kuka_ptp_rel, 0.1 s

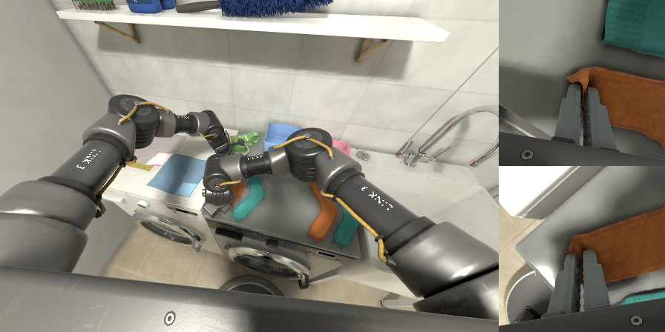R joints 79 -19 -109 80 -65 -21 134, 422 157 316, 20 17 -96, 80 -59 7, 6. L joints 87 13 -123 64 -44 19 75, 625 126 316, 1 -27 -96, -96 -26 6, 5. Torso joints 806. Base. Head 5 50. Camera 126 7 947, 64 6 -76, 9 -100 0

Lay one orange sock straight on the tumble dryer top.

R: PTP_REL {A1 -0.06, A2 -0.08, A3 0.06, A4 0.05, A5 -0.30, A6 -0.16, A7 0.59}
R: GRIP(0.5)
L: PTP_REL {A1 -0.01, A2 0.13, A3 0.03, A4 0.16, A5 0.09, A6 -0.10, A7 -0.02}
L: GRIP(0.3)
